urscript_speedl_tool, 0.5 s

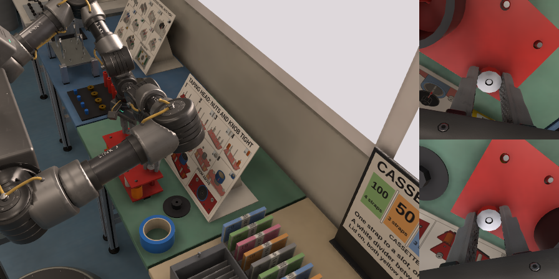R -128 961 939, -1 100 0, -97 -1 24, 26. L -223 963 1104, 0 100 0, -81 0 59, 26. Camera 1064, 4 66 75, 100 -6 0

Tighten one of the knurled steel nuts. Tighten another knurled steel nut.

speedl(in_tool([0.000, 0.000, -0.001, -0.01, 0.00, -0.76]), a=5) # right
rq_move(171) # right
speedl(in_tool([0.000, 0.000, 0.001, 0.00, -0.01, -0.76]), a=5) # left
rq_move(160) # left
